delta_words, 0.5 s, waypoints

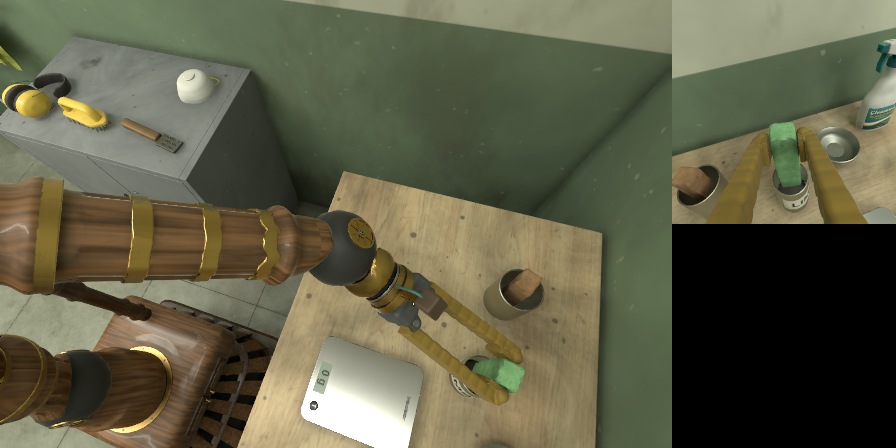R 198 588 24, 71 55 -43, -51 0 -86, 38. Camera 804, -7 90 43, 100 8 0

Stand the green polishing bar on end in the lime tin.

R left 1 down 67 away 1 tipaway 0 close 38
